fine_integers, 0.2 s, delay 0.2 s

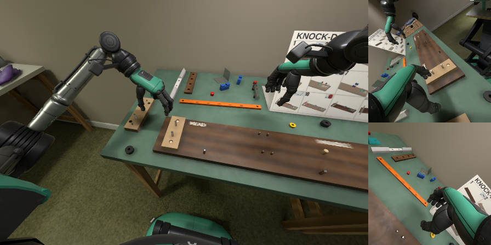R 533 -191 151, 0 0 -100, 97 25 0, 52, tips 15 13 124, 21 80 125, 4 80 125, -12 81 122, -28 83 110. L 451 200 98, -13 -1 -99, 1 100 -1, 78, tips 15 0 124, 24 -93 125, 7 -93 125, -10 -40 66, -21 -39 59. Base. Head 12 42. Camera 142 18 426, 63 15 -76, 21 -98 -3
53276,-19084,15123,19166,24850,-57,5203,1467,1328,12421,2135,8023,12514,380,8039,12549,-1247,8075,12170,-2801,8304,10955,45094,19959,9821,-94,-30096,172,7771,1498,-46,12438,2400,-9320,12549,658,-9314,12541,-986,-4048,6598,-2125,-3884,5940,0,0,0,2098,7324

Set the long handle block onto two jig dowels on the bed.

53290,-19108,15114,19167,24850,-60,5233,1481,1305,12421,2131,8041,12515,384,8044,12545,-1244,8092,12172,-2795,8322,10952,48532,27103,9669,-95,-31012,-65,7868,1498,55,12438,2396,-9356,12547,656,-9356,12540,-999,-3986,6525,-2165,-3873,5866,3,-2,0,2098,7296
